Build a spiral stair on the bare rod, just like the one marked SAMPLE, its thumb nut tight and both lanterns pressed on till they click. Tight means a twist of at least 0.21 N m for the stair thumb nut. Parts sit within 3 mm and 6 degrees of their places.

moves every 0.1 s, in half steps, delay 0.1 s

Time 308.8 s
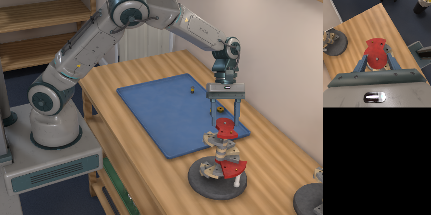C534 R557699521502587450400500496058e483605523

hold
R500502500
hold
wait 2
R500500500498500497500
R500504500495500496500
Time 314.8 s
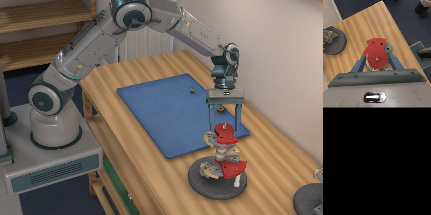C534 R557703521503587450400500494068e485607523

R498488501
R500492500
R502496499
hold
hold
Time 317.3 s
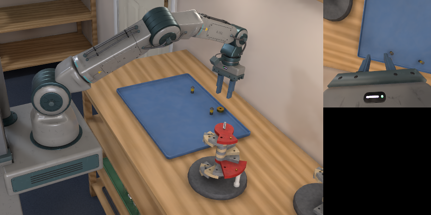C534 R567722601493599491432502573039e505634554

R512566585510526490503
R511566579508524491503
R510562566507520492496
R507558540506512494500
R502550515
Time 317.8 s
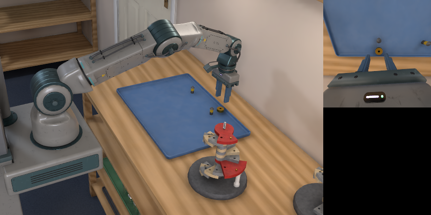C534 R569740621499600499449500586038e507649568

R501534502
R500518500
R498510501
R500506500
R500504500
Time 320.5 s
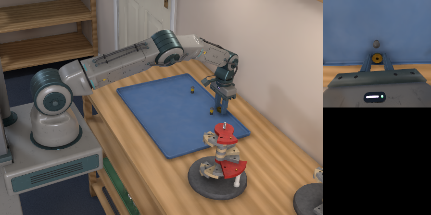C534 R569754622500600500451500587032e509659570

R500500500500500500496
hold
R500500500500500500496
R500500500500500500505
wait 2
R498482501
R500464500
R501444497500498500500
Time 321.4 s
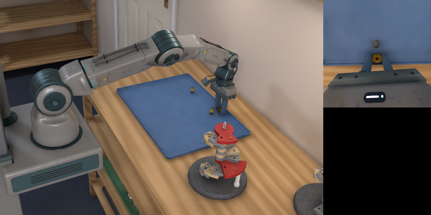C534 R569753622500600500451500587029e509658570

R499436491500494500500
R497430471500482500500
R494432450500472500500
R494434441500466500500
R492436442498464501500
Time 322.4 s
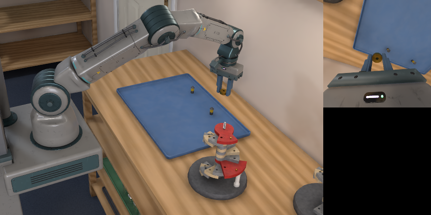C534 R567718600500600501418499557029e503629548

R491440440498466501500
R494446441500466500500
R494448441500464500500
R493452439500464500500
R493456439500466500500
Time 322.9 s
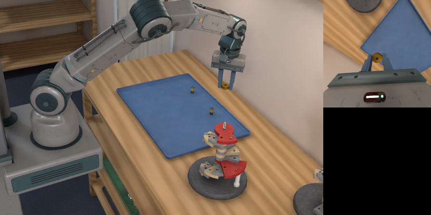C534 R565703585500600500404500526029e497618535

R493462439498466501500
R493466439498464501500
R493472439500464500500e482486453
R491474440500466500500
R491480440501466502500
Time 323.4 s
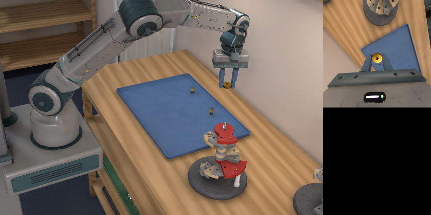C534 R563693569500600500400500493029e491612523

R491484443500466500500
R490490441500464500500
R490494439500464500500
R491500440498466501500
R493502439498466501500
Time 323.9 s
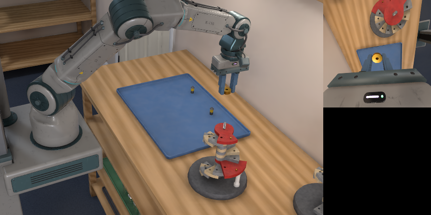C534 R561689553500600500408500461029e485609512

R491500440500466500500
R491500440500466500500
R491500443500464500500
R492502445500464500500
R491500443500466500500e485506458
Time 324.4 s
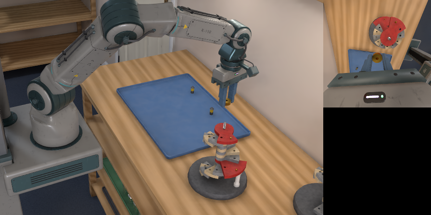C534 R559690537500600500425500434029e480608503

R493504444501466502500
R495516452500472500500
R497526467500482500500
R497524483500490500500
R498516497
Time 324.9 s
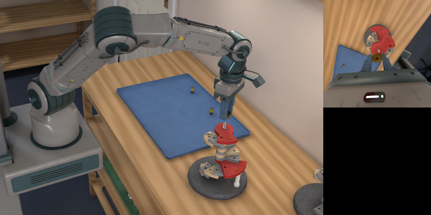C534 R557693524500600500445500416029e477611493

R500510500
R500506500
hold
R502502499
hold
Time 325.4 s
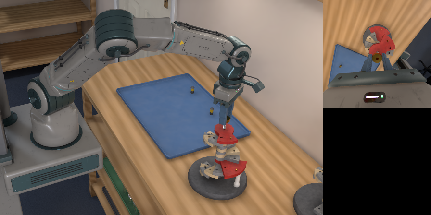C534 R557696524500600500447500415029e477612492

R500500500
hold
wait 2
R502500499
R502502499
R502504499
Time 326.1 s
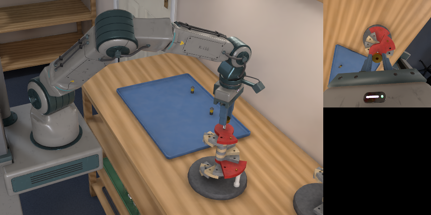C534 R557696524500600500447500415029e478612492

R500506500
hold
R500504500
hold
hold
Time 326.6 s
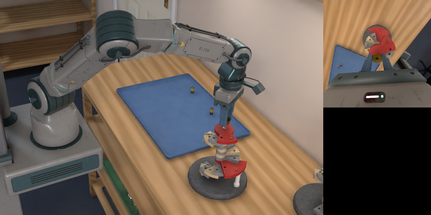C534 R557697523500600500447500415029e478612492

hold
hold
R500500500
R500502500
hold
R500502500
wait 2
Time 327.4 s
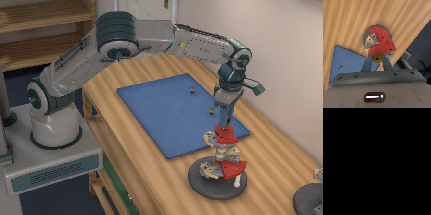C534 R557698523500600500447500415029e478613492

R498500501
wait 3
R500502500
R500504500
R501504502
R501502502
R500502500
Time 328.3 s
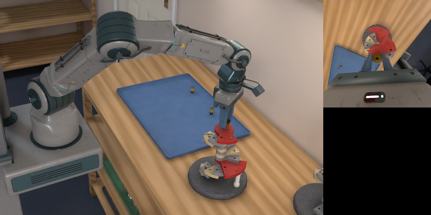C534 R557698524500600500447500415029e479613492

hold
hold
hold
R498502501
hold
R500502500
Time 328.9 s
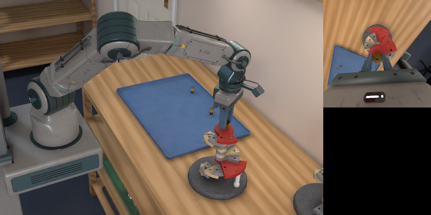C534 R557699524500600500447500415029e479613492

R500502500
R500502500
R500502500
hold
hold
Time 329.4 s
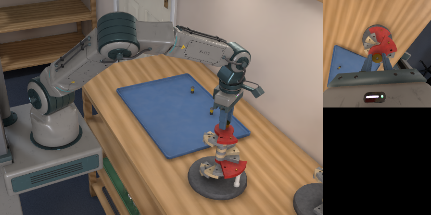C534 R557700524500600500447500415029e479613492

hold
R500500500
R498502501
R498504501
hold
R500502500
hold
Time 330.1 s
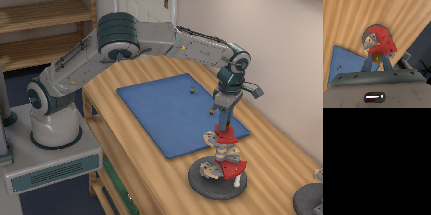C534 R557700524500600500447500415028e479613492

hold
R500502500500500500507
R500502500500504500500
R500504500500526500500
R500504500500554500500
R500502500500580500500
R500502500500598500500
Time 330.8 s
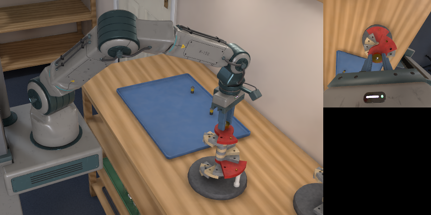C534 R557701523500600500431500427028e479612494

R500502500500606500500e499484531
R500502500498606501500
R500502500500606500500
R500502500500606500500
R500502500500608500500
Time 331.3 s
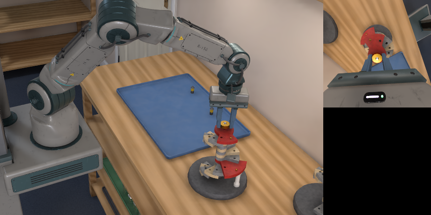C534 R557701523500600500401500514027e478607503

R501502502500608500500
R500500500500606500500e502492527
R500500500501606502500
R500500500500606500500
R500500500500606500500
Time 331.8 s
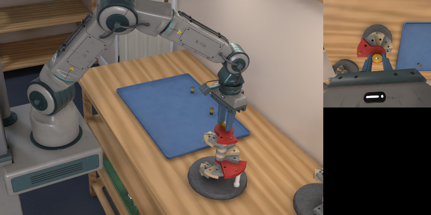C534 R556701523500600500457500590027e478604511

R500500500500606500500
R501500502500606500500
R503500501500608500500e501496522
R503500501500608500500
R502498499500606500500
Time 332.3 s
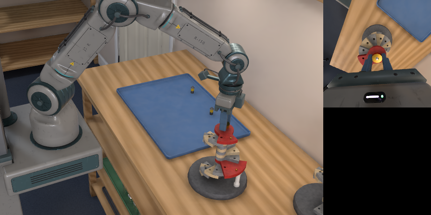C534 R555701523500600500552500585027e478602519

R502498499500606500500
R502498499500606500500
R502498499500606500500
R502500499500606500500
R502500499499608498500e500500521
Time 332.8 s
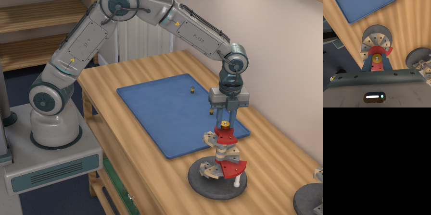C534 R556701524500600500600500503027e478601526

R502500499498608501500
R502500499500604500500
R502500499499588498500
R502500499499568498500
R502500499500538500500
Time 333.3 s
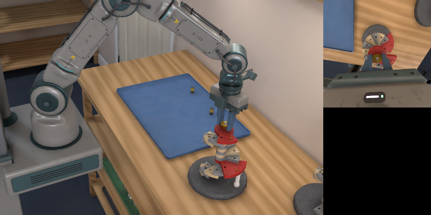C534 R556701524500600500561500421027e479602532

R502500499500514500500
hold
hold
R502500499500500500514
R502500499500498500508
